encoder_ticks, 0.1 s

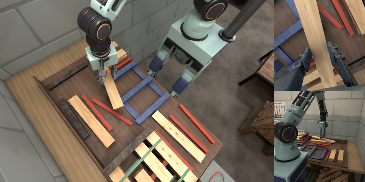R joints 30 36 27 97 -19 53 -66, 535 -92 985, -1 0 -100, 94 -34 -1, 44. Torso joints 404. Base. Camera 687 197 1535, -34 -25 -91, -73 68 8
2390,2454,2353,3149,1829,2648,1297,44,404,0,0,2048

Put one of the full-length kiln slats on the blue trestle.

2383,2452,2356,3157,1825,2642,1294,35,404,0,0,2048
